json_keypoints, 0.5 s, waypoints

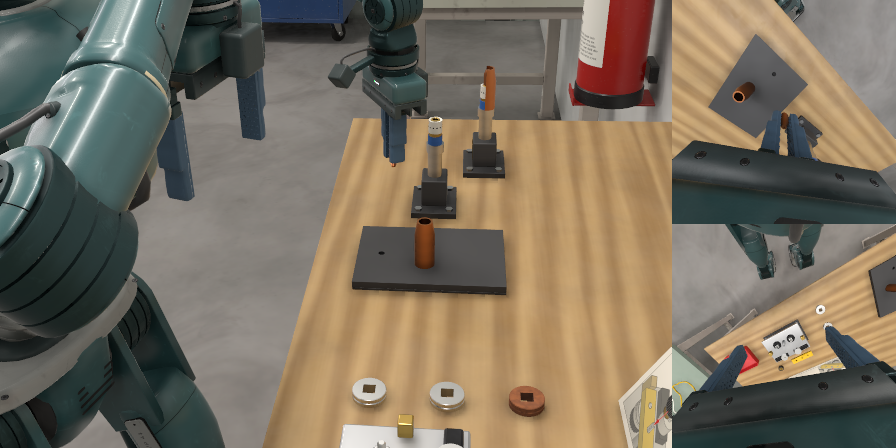R 285 -45 372, 0 0 -100, 0 100 0, 110. L 262 423 156, 0 0 -100, -71 70 0, 11. Base. Camera 667 -611 695, -38 78 -51, 91 41 -4
{"right": {"points": [285.0, -44.7, 492.3, 284.7, -109.6, 372.2, 284.9, 20.4, 372.3]}, "left": {"points": [262.6, 423.0, 275.9, 251.4, 433.5, 155.9, 273.3, 412.0, 155.9]}, "base": [0.0, 0.0, 0.000]}

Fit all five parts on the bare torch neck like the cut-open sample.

{"right": {"points": [285.0, -44.6, 492.3, 284.8, -109.5, 372.3, 284.9, 20.5, 372.3]}, "left": {"points": [272.6, 515.4, 323.0, 262.7, 524.6, 203.0, 281.6, 506.1, 203.0]}}
